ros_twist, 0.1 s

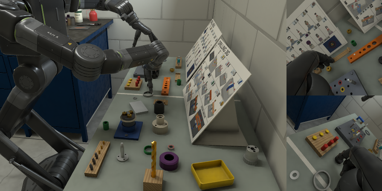R 477 49 855, -1 2 -100, -31 95 2, 71, tips 16 -12 123, 15 105 124, 7 43 74, -10 40 66, -21 39 60. L 430 272 971, 0 0 -100, -100 0 0, 96, tips 15 12 123, 21 -106 124, 4 -106 125, -13 -107 122, -28 -104 102. Base. Camera 589 -980 1334, -12 88 -46, 99 13 -1

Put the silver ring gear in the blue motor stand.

right_twist: {linear: {x: -0.010, y: -0.001, z: -0.040}, angular: {x: 0.00, y: 0.00, z: 0.00}}
right_gripper: {position: 0.062}
right_thumb: {thumb_x: -0.001, thumb_y: 0.057, thumb_z: -0.001}
right_index: {index_x: 0.000, index_y: -0.049, index_z: 0.000}
right_middle: {middle_x: 0.000, middle_y: 0.000, middle_z: 0.000}
right_ring: {ring_x: 0.000, ring_y: 0.000, ring_z: 0.000}
right_little: {little_x: 0.000, little_y: 0.000, little_z: 0.000}
left_twist: {linear: {x: 0.000, y: 0.000, z: 0.000}, angular: {x: 0.00, y: 0.00, z: 0.00}}
left_gripper: {position: 0.096}
left_thumb: {thumb_x: 0.000, thumb_y: 0.000, thumb_z: 0.000}
left_index: {index_x: 0.000, index_y: 0.000, index_z: 0.000}
left_middle: {middle_x: 0.000, middle_y: 0.000, middle_z: 0.000}
left_ring: {ring_x: 0.000, ring_y: 0.000, ring_z: 0.000}
left_little: {little_x: 0.000, little_y: 0.000, little_z: 0.000}
cmd_vel: {linear: {x: 0.000, y: 0.000}, angular: {z: 0.00}}
